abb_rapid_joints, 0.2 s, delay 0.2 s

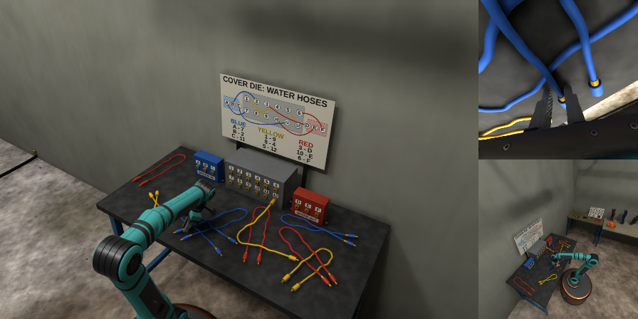R joints 11 -19 129 20 88 -132, 387 16 17, -21 39 -90, -89 -46 0, 20. Base. Camera -718 -495 1220, 80 19 -57, 22 -97 0
MoveAbsJ [10.8,-19.5,128.6,20.2,88.0,-132.1], vmax, fine, tool0;
g_MoveTo 19.7;
Set_base [0.0,0.0,0.0];

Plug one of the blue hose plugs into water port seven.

MoveAbsJ [12.7,-18.7,125.7,24.0,95.3,-133.6], vmax, fine, tool0;
g_MoveTo 37.5;
Set_base [0.1,0.0,0.0];
